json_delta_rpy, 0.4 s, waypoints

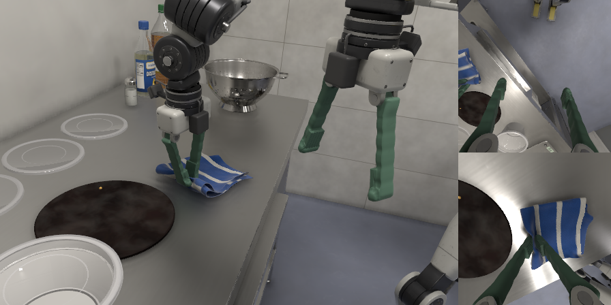R 688 -318 28, -7 -4 -100, -90 -42 8, 3. L 586 -27 183, 0 0 -100, 0 100 0, 124. Camera 949 301 421, -44 -78 -45, -88 46 7

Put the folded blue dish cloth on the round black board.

{"right": {"position": {"x": 33.5, "y": 7.8, "z": 28.5}, "rotation": {"roll": 6.0, "pitch": -12.6, "yaw": -6.5}, "grip": 0.00}, "left": {"position": {"x": -0.5, "y": 0.0, "z": 0.2}}}
